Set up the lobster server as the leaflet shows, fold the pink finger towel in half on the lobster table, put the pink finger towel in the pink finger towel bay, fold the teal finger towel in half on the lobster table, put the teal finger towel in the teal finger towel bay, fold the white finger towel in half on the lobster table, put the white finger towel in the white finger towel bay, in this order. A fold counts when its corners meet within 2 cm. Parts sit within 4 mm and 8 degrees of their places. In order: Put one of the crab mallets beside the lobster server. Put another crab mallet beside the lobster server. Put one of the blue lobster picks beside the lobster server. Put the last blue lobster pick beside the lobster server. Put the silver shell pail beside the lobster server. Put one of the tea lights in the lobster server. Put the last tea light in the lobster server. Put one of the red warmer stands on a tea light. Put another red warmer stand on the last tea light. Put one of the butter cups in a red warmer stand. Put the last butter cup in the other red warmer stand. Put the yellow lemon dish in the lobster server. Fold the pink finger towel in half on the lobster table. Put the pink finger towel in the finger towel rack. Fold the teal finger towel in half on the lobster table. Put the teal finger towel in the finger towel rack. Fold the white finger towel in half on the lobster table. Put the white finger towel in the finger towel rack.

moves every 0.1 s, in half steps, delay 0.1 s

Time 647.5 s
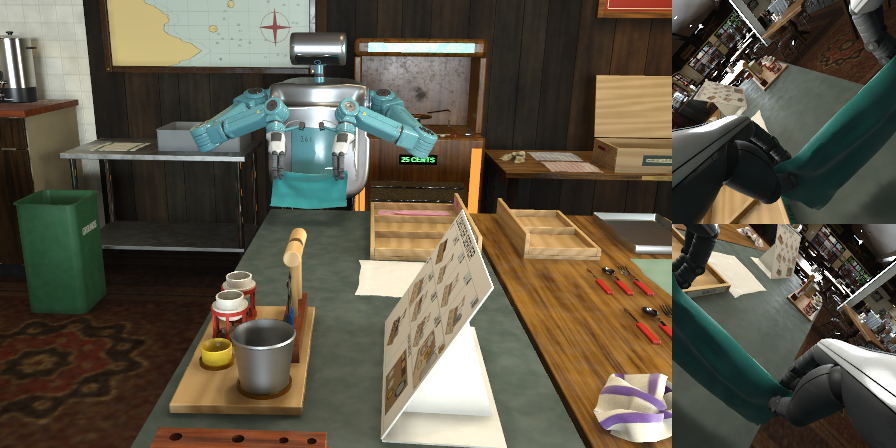C517 R455608744500600500500500400000t515540623i521553625m504554624e389584790 L503608741500600500510500600000t516460623i521447624m504447624e572587780

hold
hold
hold
hold
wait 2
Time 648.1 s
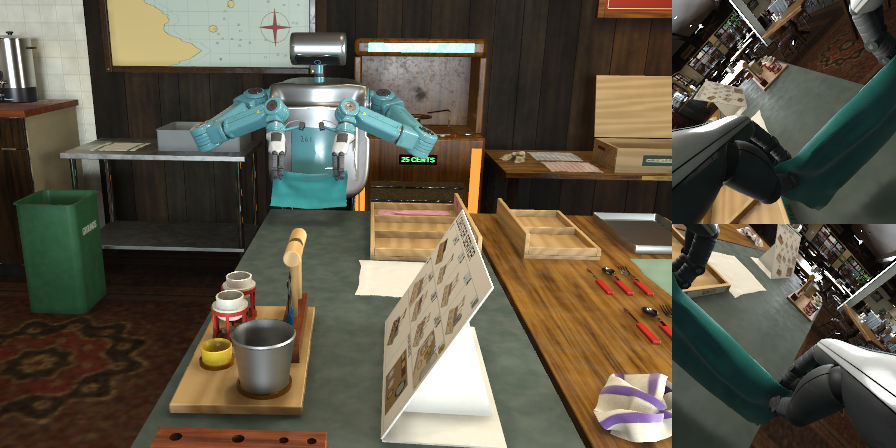C517 R455608745500600500500500400000t515540623i521553625m504554624e389584790 L503608741500600500510500600000t516460623i521447624m504447624e572587780

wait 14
B500504500
B500512500
B500523500
B500533500
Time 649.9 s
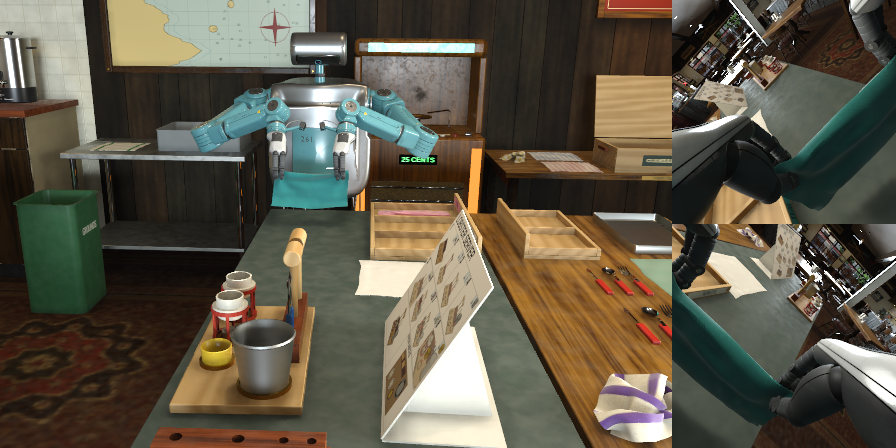C517 R458609744500600500500500400000t515540623i521553625m504554624e394584789 L506608741501600500510500600000t516460623i521447624m504447624e578587780

B500542499
B500549499
B500555499
B501560500
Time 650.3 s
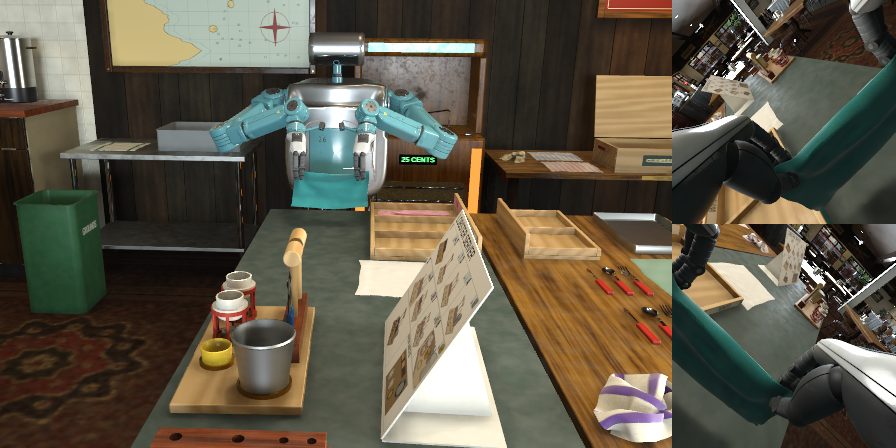C517 R478608743500600500500500400000t515540623i521553625m504554624e415584788 L526608740501600500510500600000t516460623i521447624m504447624e599587779

B501564500
Rt502512496 B500565499
B500564499
B500562499
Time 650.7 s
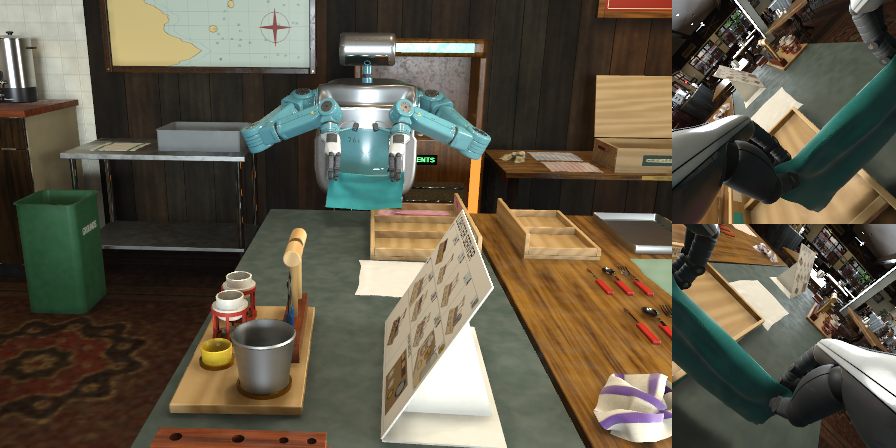C517 R507609742500600500499500400000t515540623i521553625m504554624e444584787 L555608738500600500510500599000t516460623i521447624m504447624e628587777

B500559499
B500554499
B501546500
B501538500
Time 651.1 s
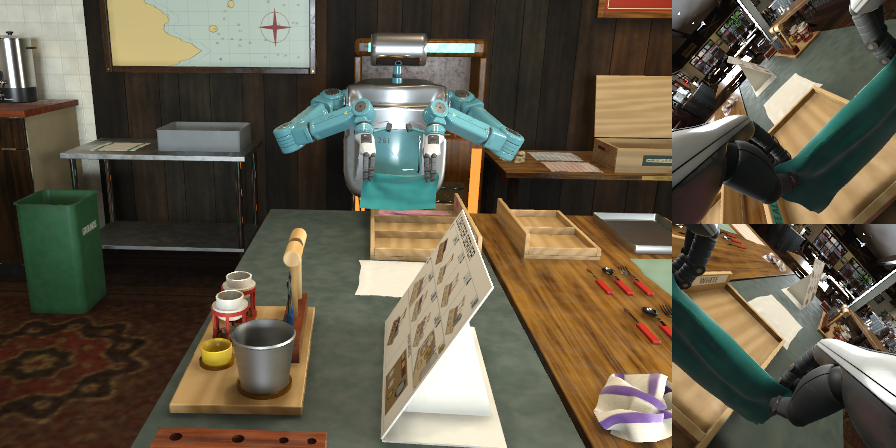C517 R532608740500600500499500400000t515540623i521553625m504554624e468584785 L580608737500600500510500599000t516460623i521447624m504447624e652587775

B500529500
B500519499
B500509500
hold
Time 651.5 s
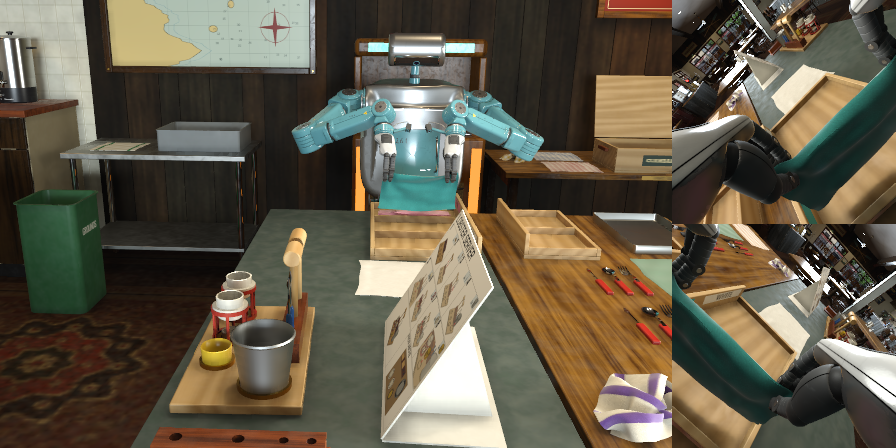C517 R544608739500600500499500400000t515540623i521553625m504554624e478584785 L592608736500600500510500599000t516460623i521447624m504447624e661587774

hold
hold
hold
hold
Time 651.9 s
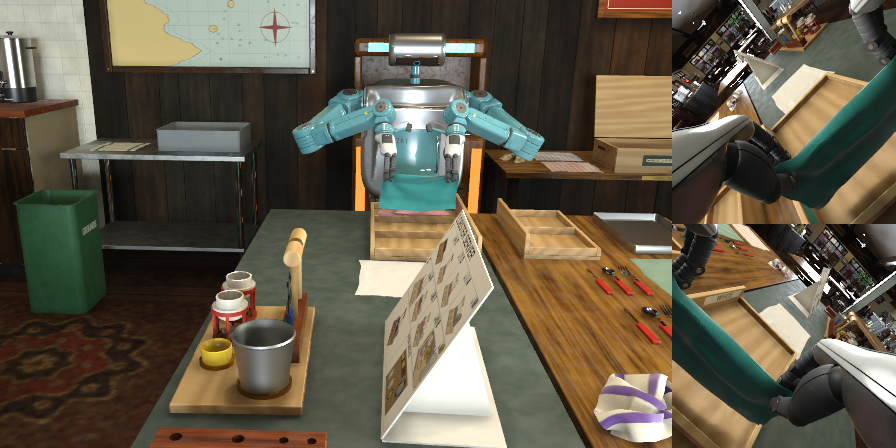C517 R543608739500600500499500400000t515540623i521553625m504554624e477584785 L591608736500600500510500599000t516460623i521447624m504447624e661587774

hold
hold
hold
hold
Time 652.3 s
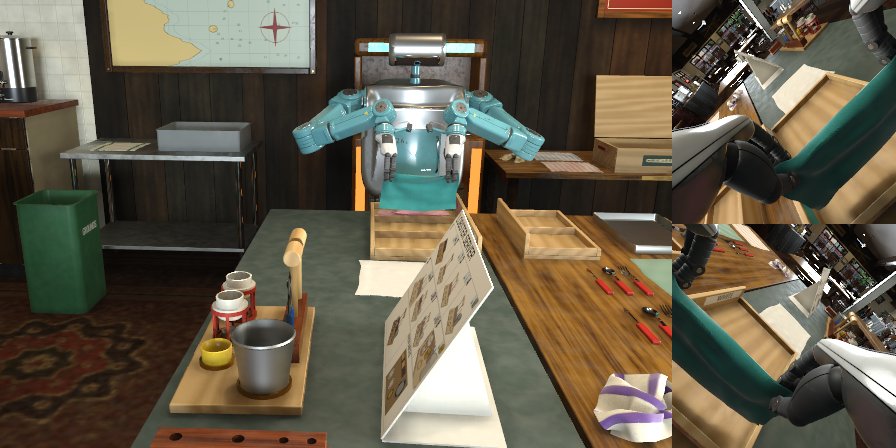C517 R544608739500600500499500400000t514540623i521553625m504554624e477584785 L591608736500600500510500599000t516460623i521447624m504447624e661587774

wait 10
R500504504 L500504504
R503510510 L502510506
R503514516502500500500 L505516510502500500500
R505518518 L505520514
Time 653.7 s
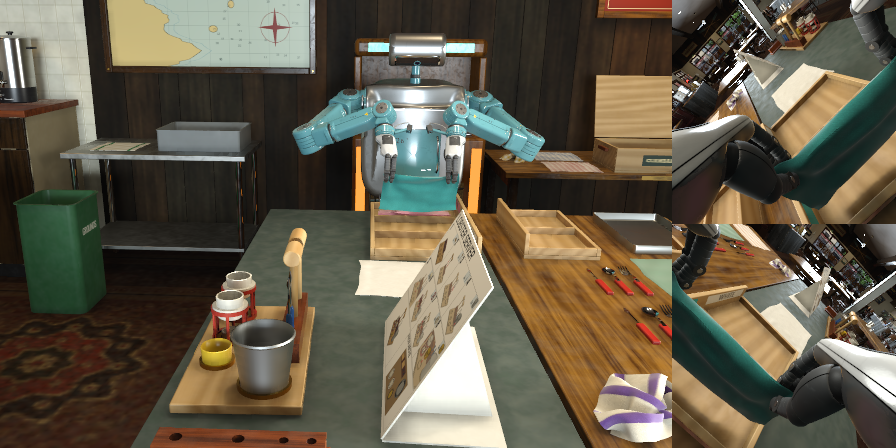C517 R544610741500600501499501400000t514540623i521553625m504554624e477585785 L592610737500600500510500599000t516460623i521447624m504447624e662588775

R505520520502500500500 L505522516502500500500
R505520520502500500500 L505522514502500500500
R505520522 L505522514502500500500
R503522522502500500500 L505522514502500500500
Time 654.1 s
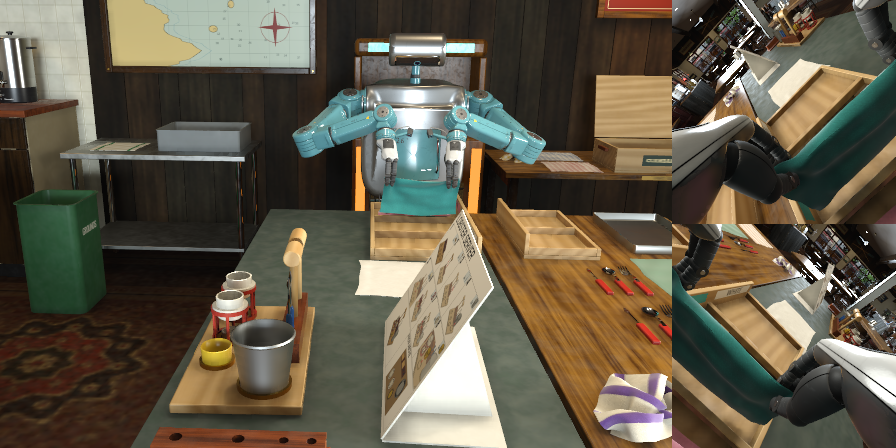C517 R545614746500600502499502400000t514540623i521553625m504554624e477588787 L593615740500600502510498599000t516460623i521447624m504447624e664590777

R503522518502500500500 L505524514504500500500
R503524514504500500500 L503526510
R502526506 L502526504502500500500
R502526496502498500500 L502526496502500500500
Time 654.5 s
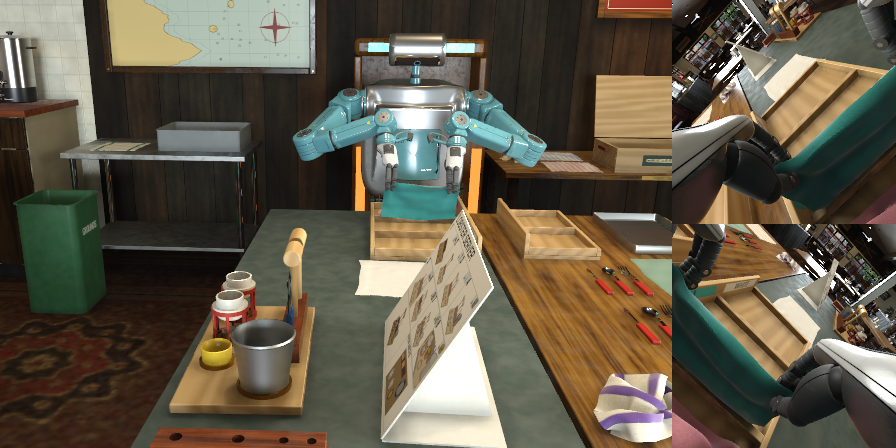C517 R546620748500600504499504400000t514540623i521553625m504554624e477591788 L594620742501600504510496599000t516460623i521447624m504447624e665593779

R499524488502500500500 L501524488502500500500
R499522482502500500500 L499522484502500500500
R499518476 L499518480
R498516474 L499514478
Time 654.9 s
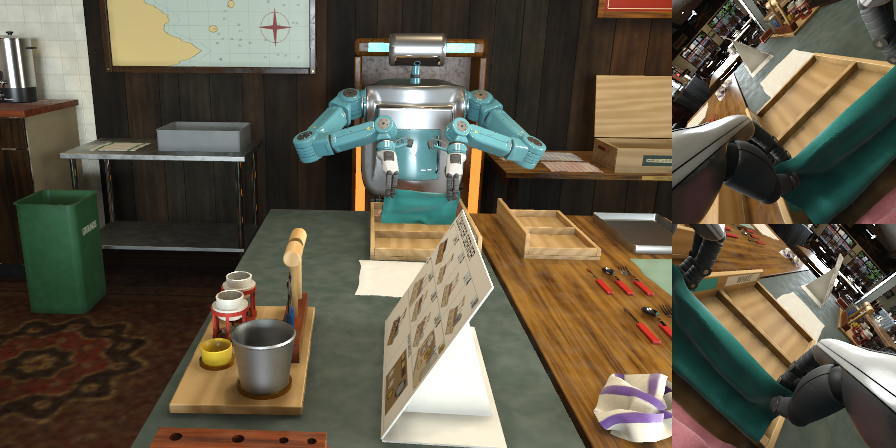C517 R546624745500600505500505400000t514540623i521553625m504554624e477593789 L594625739501600505510495599000t516460623i521447624m504447624e665595780

R498516474502500500500 L499514476
R498516474 L499516476502500500500
R498516474 L499516478
R499516476500500500500 L499516478502500500500
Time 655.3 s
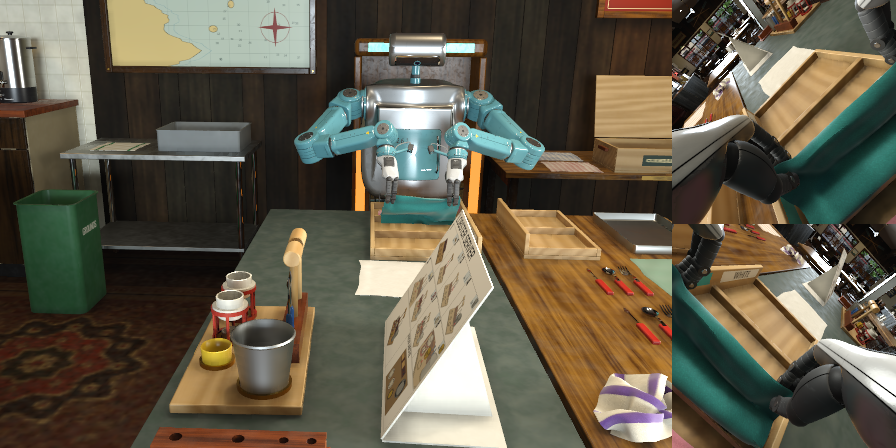C517 R545628739500600506500506400000t514540623i521553625m504554624e478593788 L593628734501600506510494599000t516460623i521447624m504447624e663595779

R499516476 L499516478
R499516476502500500500 L499516478
R499518476 L499516478500500500500
R499518478 L499518480502500500500
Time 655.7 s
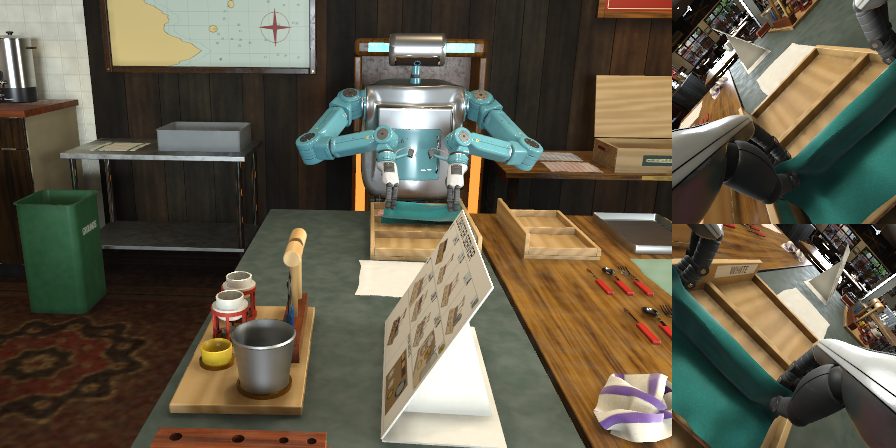C517 R545631734500600508500508400000t514540623i521553625m504554624e480594788 L593632730501600507510493599000t516460623i521447624m504447624e662596779

R499518478500500500500e504498496 L499518480
R499518478502500500500 L499520480
R499520476 L499520480500500500500e494498496
R499520478 L499520482
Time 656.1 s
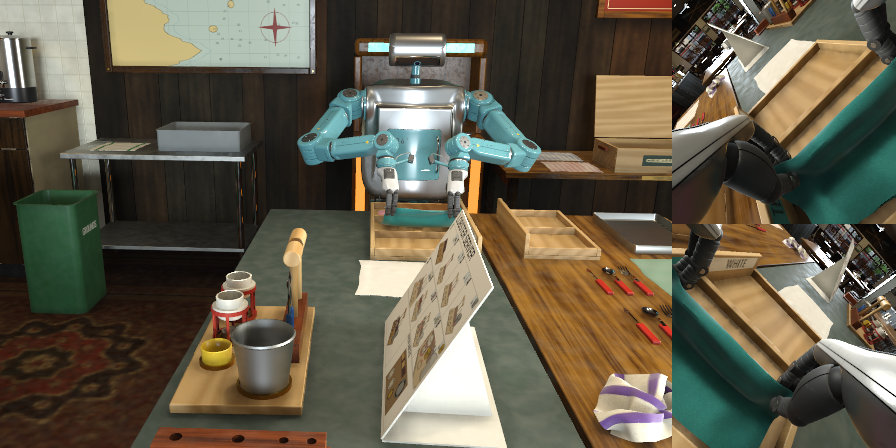C517 R545635729500600509500509400000t514540623i521553625m504554624e481594787 L593636725501600508510492599000t516460623i521447625m504447624e660596779

R499522480 L499518482500500500500t501489496
R499522480 L499522484
R499524482 L499522484
R499524482 L499520484
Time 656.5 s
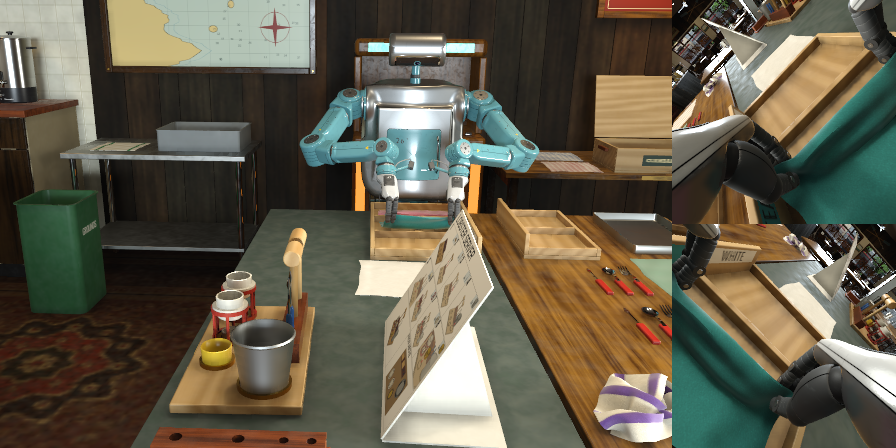C517 R545640725500600509500509400000t514540623i521553625m504554624e483595787 L592640722501600509510491599000t516460623i521447625m504447624e658597778

R499520484 L499518486
R499516486 L499516488
R499512490 L500512492
R500508494 L500508494
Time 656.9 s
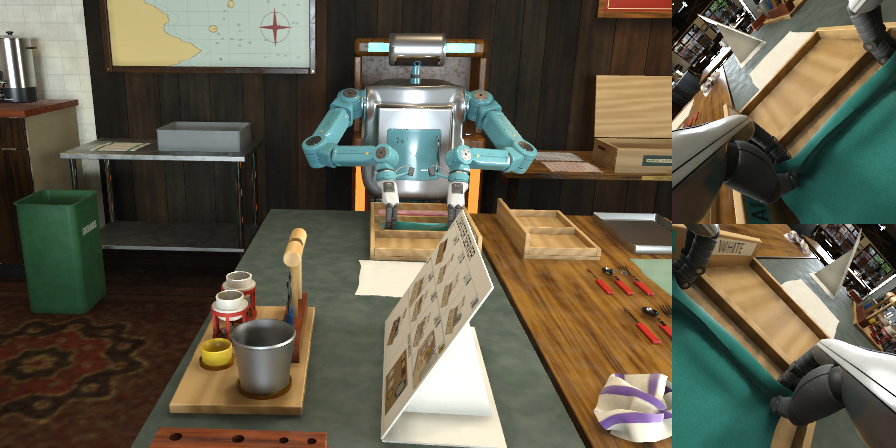C517 R544644722500600509500509400000t514540623i521553625m504554624e485596786 L592644719501600508510491599000t516460623i521447625m504447624e657598778

hold
hold
L500500500
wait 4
R496500500 L498500500
hold
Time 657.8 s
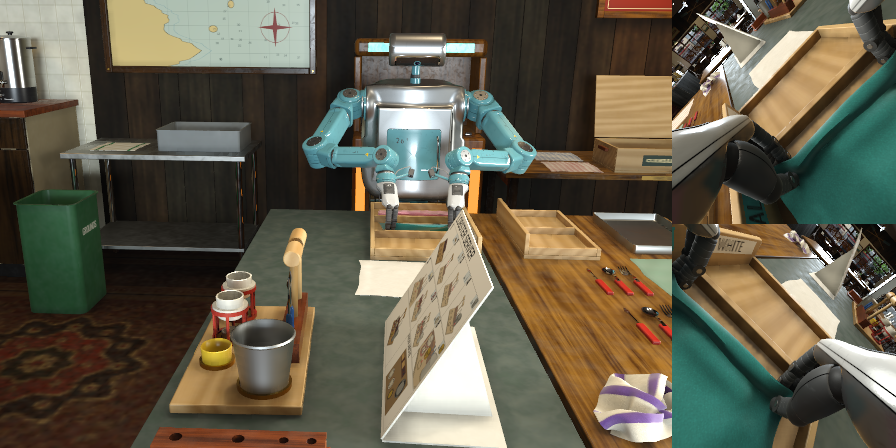C517 R544644722500600508500508400000t514540623i521553625m504554624e485597787 L592644719501600508510492599000t516460623i521447625m504447624e657598778

L498500500
hold
hold
R500500502 L500500502
Rt502506497i500496498m500500499 L500500504t500494498i500503498m500499500
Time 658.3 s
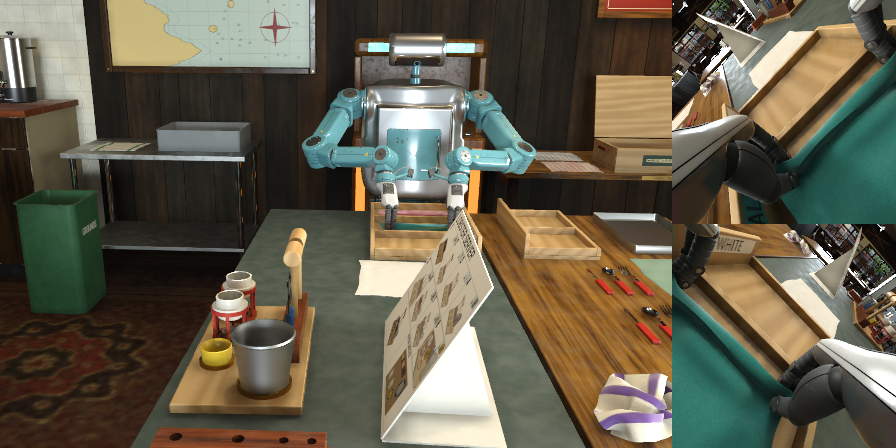C517 R544644722500600508500508400000t514540623i521553625m504554624e485597787 L592644719501600508510492599000t516460623i521447625m504447624e657598778

R500500504t501495500i500506500m500507500 L500500504t500505500i500494500m500492501
Rt501488501i500513500m500512501 L500500504t499512502i500488501m500488502
R500500502t501486502i500513501m500512501 Lt499513502i500488501m500489501
Rt500491502m500507501
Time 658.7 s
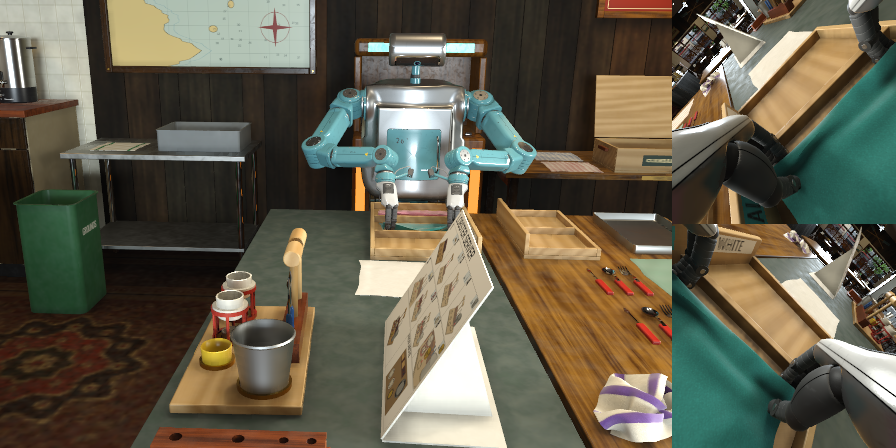C517 R544644723500600508500508400018t515531624i521564625m504564625e484597787 L592644720501600508510492599019t515469624i521436625m504436625e657599779

R500498500 L500498500i500497500
R500494500t500499500 L500494500t500501500
R500484500 L500484498
R500476500 L502478500
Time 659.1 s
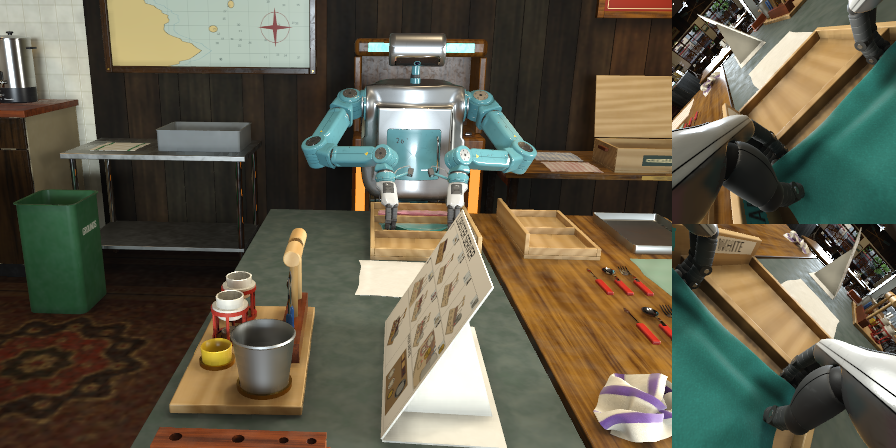C517 R544643723500600508500508400024t515527625i521567626m504567625e484596787 L592643720501600508510492599025t515473624i521433625m504433625e657598778

R500468500 L502470500
R500464500 L500464500
R500458500 L500458500
R500454500 L500454500
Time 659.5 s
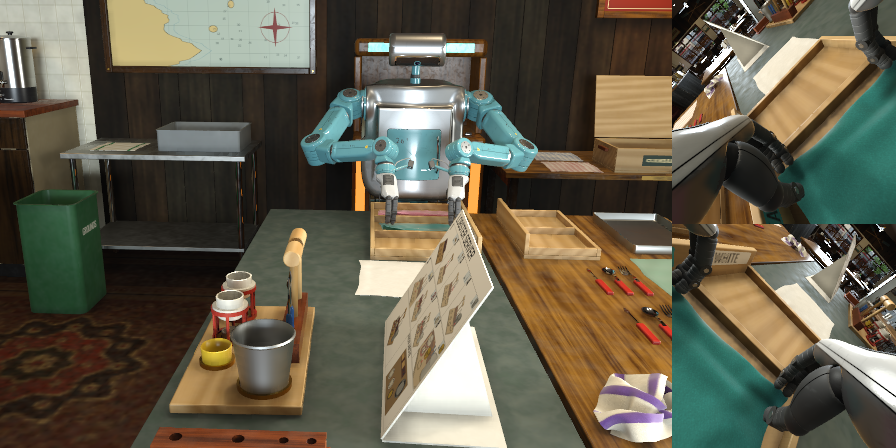C517 R544635723500600508500508400024t515527624i521567626m504567625e484593785 L592635720501600508510492599025t515473624i521433625m504433625e657595777

R500454500e497474490 L500452500
R500458500 L498456500
R500462500 L498462500
R500470500 L500470500
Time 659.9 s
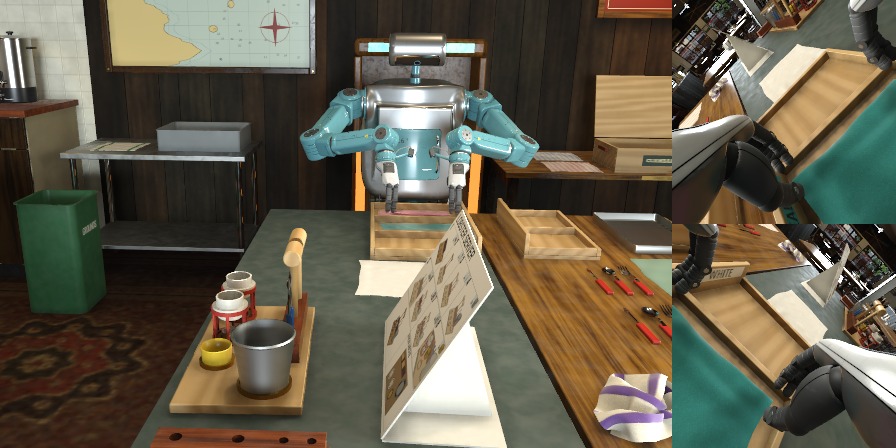C517 R544626723500600508500508400024t515527624i521567626m504567625e483589784 L592626720501600508510492599025t515473624i521433625m504433625e657591775

R502480500 L500480500
R502490500 L500488500
R500494500
hold
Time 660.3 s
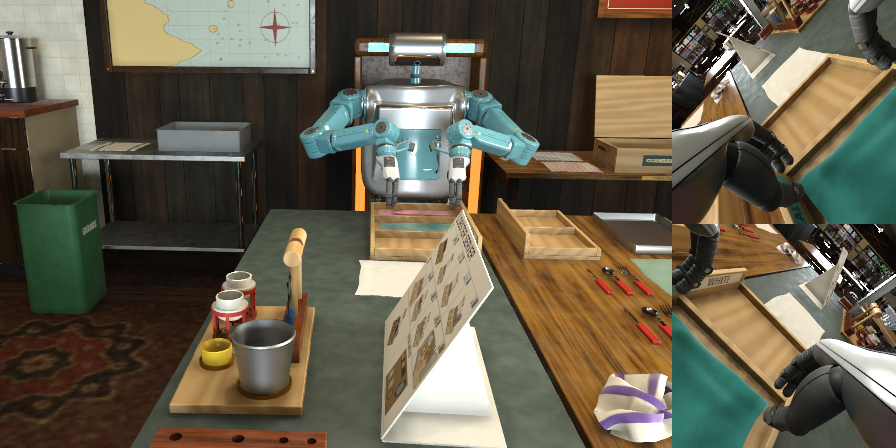C517 R544623723500600508500508400024t515527624i521567626m504567625e484587783 L592623720501600508510492599025t515473624i521433625m504433625e657590774

hold
hold
B500497500
B499492500
B499484500
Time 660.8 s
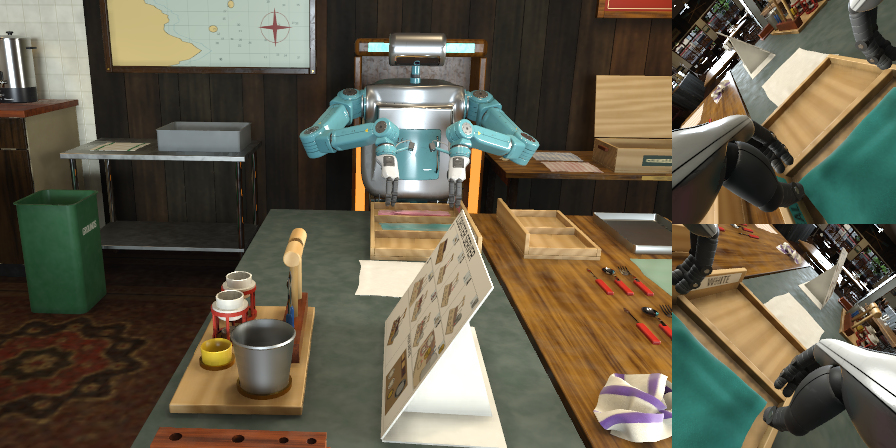C517 R543623723500600508500508400024t515527624i521567626m504567625e482587783 L591623720501600508510492599025t515473624i521433625m504433625e655590775

B498475500
B497466500
B496459500
B496453500
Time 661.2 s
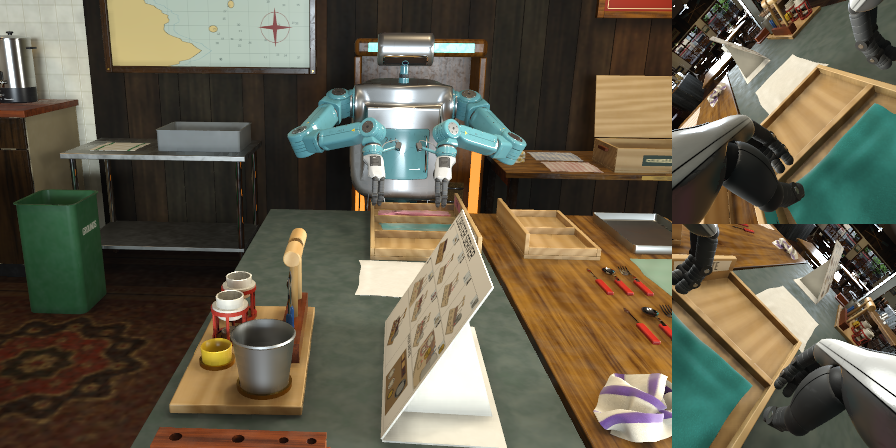C517 R528623725500600508500508400024t515527624i521567626m504567625e468587785 L576623722501600508510492599025t515473624i521433625m504433625e641590777

B496447500
B495442501
B495438501
B495435500
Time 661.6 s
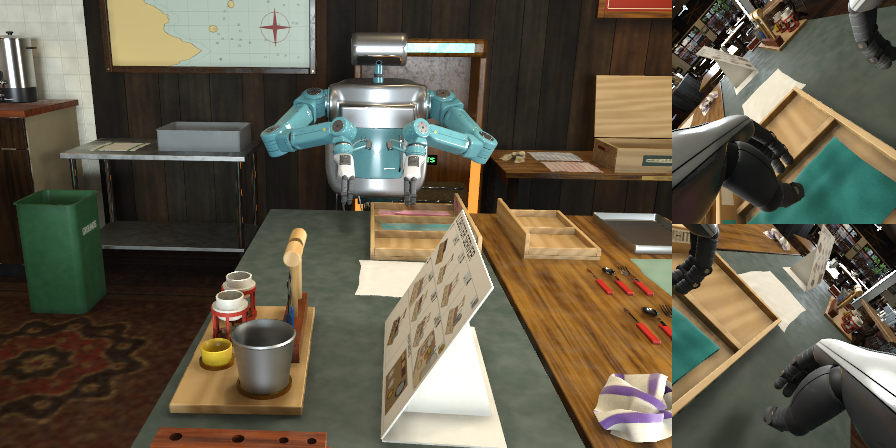C517 R503623729500600508500508400024t515527624i521567626m504567625e442587789 L551623726501600508510492599025t515473624i521433625m504433625e616590780

B494434500
B494433500
B495433500
B495435500
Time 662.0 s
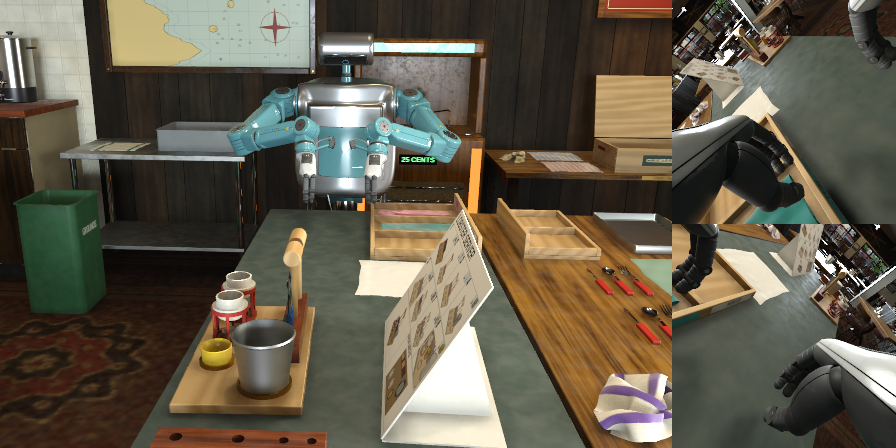C517 R473623733500600508500508400024t515527624i521567626m504567625e412587793 L521623730501600508510492599025t515473624i521433625m504433625e586590785

B495437500
B495441501
B495445501
B496451500
